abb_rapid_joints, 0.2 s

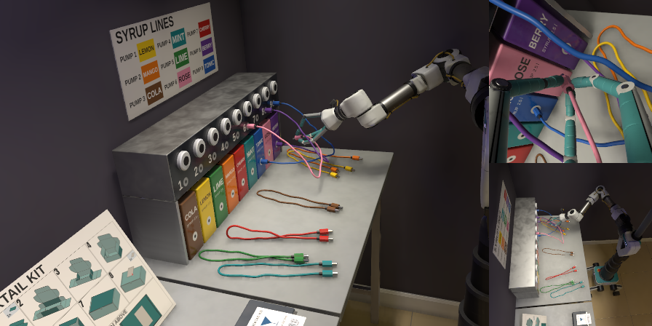R joints 103 74 -123 119 19 -51 -94, 691 -405 995, 81 -15 -57, -57 3 -82, 11, tips 0 -17 197, 7 3 198, -9 5 197. Torso joints 350. Base. Camera 144 1255 1681, 40 -82 -41, -91 -39 -10
MoveAbsJ [102.5,73.6,-123.0,118.8,18.9,-51.3,-94.0], vmax, fine, tool0;
g_MoveTo 10.7;
Set_thumb [0.0,-17.4,197.4];
Set_index [7.4,3.2,197.8];
Set_middle [-8.5,4.9,197.4];
Set_torso [350.0];
Set_base [0.0,0.0,0.0];

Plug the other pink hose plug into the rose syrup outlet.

MoveAbsJ [88.8,67.5,-120.8,103.0,-11.8,-38.1,-82.0], vmax, fine, tool0;
g_MoveTo 24.7;
Set_thumb [0.0,5.6,189.4];
Set_index [-23.6,-13.8,181.8];
Set_middle [21.5,-12.1,182.4];
Set_torso [351.0];
Set_base [-0.1,0.0,0.0];
